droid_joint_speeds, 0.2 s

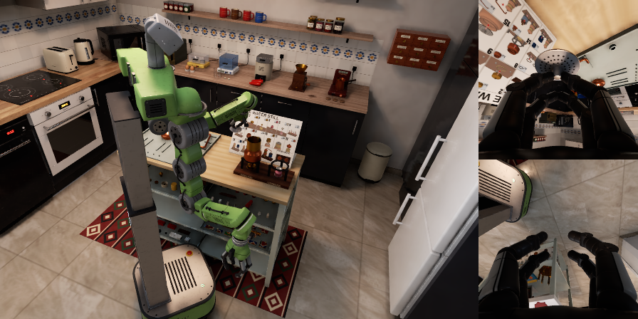R joints 71 -2 -5 124 107 155 105, 151 -499 72, -9 -4 -100, 43 -90 0, 31, tips 18 -24 147, 18 23 146, -18 24 147, -18 -24 146. L joints -7 -10 78 47 77 154 109, 500 276 259, 0 57 -82, -100 -5 -3, 7, tips 19 10 146, 18 -13 146, -18 -5 145, -18 5 145. Torso joints 813. Base. Camera -207 -1132 1109, 39 72 -58, 90 -44 6

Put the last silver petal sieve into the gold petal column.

[0.00, 0.00, 0.00, 0.00, 0.00, 0.01, 0.00, 0.76, 0.000, 0.000, 0.000, 0.000, 0.000, 0.000, 0.000, 0.000, 0.000, 0.000, 0.000, 0.000, -0.45, 0.51, 0.01, -0.51, -0.09, 0.19, -0.19, 1.00, 0.000, 0.000, 0.000, 0.000, 0.000, 0.000, 0.000, 0.000, 0.000, 0.000, 0.000, 0.000, 0.000, 0.000, 0.000, 0.00]
